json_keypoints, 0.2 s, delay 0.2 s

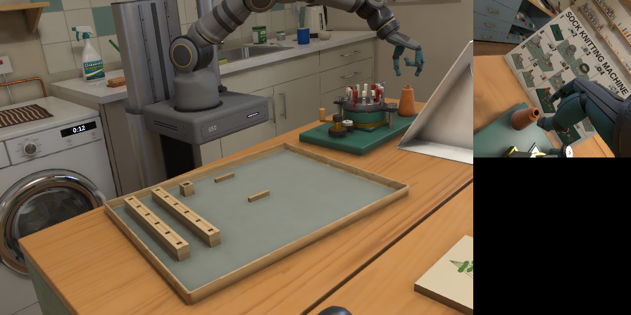R 508 407 1011, 1 0 -100, 97 26 1, 22, tips 13 15 105, 13 64 106, 6 36 62. Base. Camera 1102 -728 1264, -72 59 -36, 66 75 -9
{"arm": {"points": [506.3, 406.7, 1131.1, 487.2, 401.2, 1010.9, 528.0, 412.0, 1011.3], "thumb": [12.6, 15.2, 104.7], "index": [12.8, 63.6, 105.5], "middle": [5.5, 36.4, 62.2]}, "base": [0.0, 0.0, 0.000]}

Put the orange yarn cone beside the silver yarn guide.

{"arm": {"points": [450.0, 351.7, 1187.6, 420.1, 343.8, 1067.6, 480.0, 359.7, 1067.6], "thumb": [12.5, 0.0, 104.7], "index": [12.8, 78.0, 105.6], "middle": [5.5, 36.5, 61.8]}}
